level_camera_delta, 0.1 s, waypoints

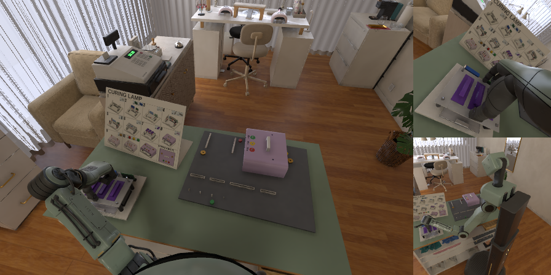R -402 691 409, 0 100 2, 25 -2 97, 58, tips 20 3 149, 20 109 150, 8 52 89, -13 49 80. Base. Camera 781, 0 72 70, 100 0 0

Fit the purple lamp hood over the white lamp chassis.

R502486501499502501501t500500500i500501500m500500500r500500499 B500500500
